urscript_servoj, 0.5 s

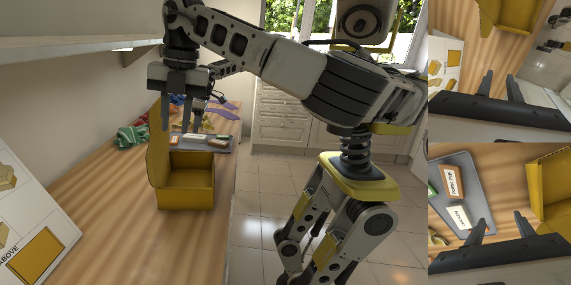R joints 93 47 -98 97 -96 80 -121, 497 -222 135, 15 -2 -99, 13 99 0, 61. L joints 104 42 -82 81 94 -103 -51, 519 242 306, 11 0 -99, -99 1 -11, 30. Torso joints 451. Base. Camera 448 740 487, -2 -92 -40, -100 1 2
servoj([1.6186, 0.8156, -1.7101, 1.6991, -1.6825, 1.3876, -2.1125]) # right
rq_move(114) # right
servoj([1.8082, 0.7359, -1.4381, 1.4200, 1.6334, -1.7946, -0.8871]) # left
rq_move(186) # left
set_torso([0.451])
set_base([0.000, 0.000, 0.0000])

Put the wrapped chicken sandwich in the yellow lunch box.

servoj([1.5887, 0.9809, -1.7053, 1.6079, -1.6977, 1.3432, -2.3049]) # right
rq_move(82) # right
set_base([0.000, 0.000, -0.0002])
